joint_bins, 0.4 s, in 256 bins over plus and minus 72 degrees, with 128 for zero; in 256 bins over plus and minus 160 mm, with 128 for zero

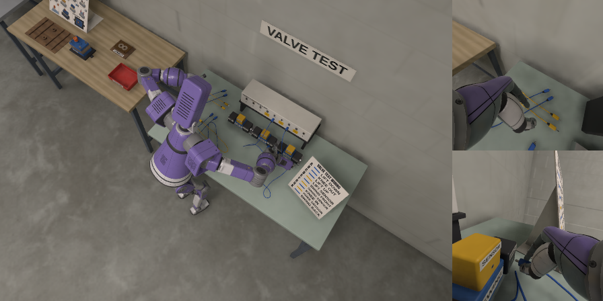R joints 89 58 -111 88 -163 70 -28, 548 -447 66, 48 -12 -87, 21 -95 24, 1, tips 17 35 124, 16 58 125, 7 45 62, -10 43 56. L joints 40 82 -35 130 54 -69 130, 420 298 182, 30 -54 -79, -38 -82 42, 13, tips 15 -27 124, 15 -67 125, 6 -43 74, -10 -40 66. Torso joints 495. Base. Camera -364 -818 2198, 27 31 -91, 78 -62 2

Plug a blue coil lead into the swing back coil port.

135 128 117 128 127 121 131 0 128 128 128 128 128 128 128 128 128 128 128 128 128 128 128 128 128 128 128 36 128 128 128 128 128 128 128 128 128 128 128 128 128 128 128 128
